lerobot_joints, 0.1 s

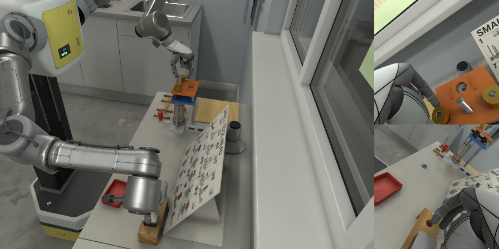R joints 40 59 -25 64 101 -94 -86, 618 -497 123, -1 0 -100, -1 100 0, 58, tips 13 14 134, 26 87 136, 7 88 136, -11 43 71. L joints 106 44 -104 126 60 -77 123, 595 42 293, 0 1 -100, -98 -22 0, 19, tips 15 -27 134, 16 -75 136, 7 -48 71, -11 -45 63. Torso joints 729. Base. Camera 779 -954 816, -12 78 -61, 98 19 5
{"right_j1.pos": 40.5, "right_j2.pos": 58.6, "right_j3.pos": -25.3, "right_j4.pos": 64.3, "right_j5.pos": 101.2, "right_j6.pos": -93.6, "right_j7.pos": -86.4, "right_grip.pos": 55, "right_thumb_x.pos": 12.5, "right_thumb_y.pos": 13.7, "right_thumb_z.pos": 134.2, "right_index_x.pos": 26.1, "right_index_y.pos": 87.3, "right_index_z.pos": 135.5, "right_middle_x.pos": 6.8, "right_middle_y.pos": 87.5, "right_middle_z.pos": 135.6, "right_ring_x.pos": -10.9, "right_ring_y.pos": 43.4, "right_ring_z.pos": 71.1, "left_j1.pos": 106.0, "left_j2.pos": 44.4, "left_j3.pos": -104.4, "left_j4.pos": 126.0, "left_j5.pos": 59.8, "left_j6.pos": -76.8, "left_j7.pos": 123.2, "left_grip.pos": 18, "left_thumb_x.pos": 14.7, "left_thumb_y.pos": -26.7, "left_thumb_z.pos": 134.0, "left_index_x.pos": 16.4, "left_index_y.pos": -75.4, "left_index_z.pos": 135.7, "left_middle_x.pos": 7.1, "left_middle_y.pos": -47.6, "left_middle_z.pos": 70.8, "left_ring_x.pos": -11.5, "left_ring_y.pos": -44.7, "left_ring_z.pos": 63.1, "t1.pos": 728.6, "forward.pos": 0.0, "left.pos": 0.0, "turn_left.pos": 0.0}

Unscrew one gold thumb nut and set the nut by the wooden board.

{"right_j1.pos": 40.5, "right_j2.pos": 58.5, "right_j3.pos": -25.3, "right_j4.pos": 64.1, "right_j5.pos": 101.2, "right_j6.pos": -93.6, "right_j7.pos": -86.5, "right_grip.pos": 56, "right_thumb_x.pos": 12.6, "right_thumb_y.pos": 13.7, "right_thumb_z.pos": 134.2, "right_index_x.pos": 26.1, "right_index_y.pos": 87.2, "right_index_z.pos": 135.5, "right_middle_x.pos": 6.8, "right_middle_y.pos": 87.3, "right_middle_z.pos": 135.6, "right_ring_x.pos": -11.0, "right_ring_y.pos": 44.0, "right_ring_z.pos": 70.5, "left_j1.pos": 103.2, "left_j2.pos": 52.5, "left_j3.pos": -106.0, "left_j4.pos": 127.5, "left_j5.pos": 49.7, "left_j6.pos": -56.7, "left_j7.pos": 97.2, "left_grip.pos": 18, "left_thumb_x.pos": 15.1, "left_thumb_y.pos": -26.5, "left_thumb_z.pos": 134.1, "left_index_x.pos": 16.3, "left_index_y.pos": -74.7, "left_index_z.pos": 135.7, "left_middle_x.pos": 7.1, "left_middle_y.pos": -47.7, "left_middle_z.pos": 77.2, "left_ring_x.pos": -10.5, "left_ring_y.pos": -43.9, "left_ring_z.pos": 69.0, "t1.pos": 728.3, "forward.pos": 0.0, "left.pos": 0.0, "turn_left.pos": 0.0}
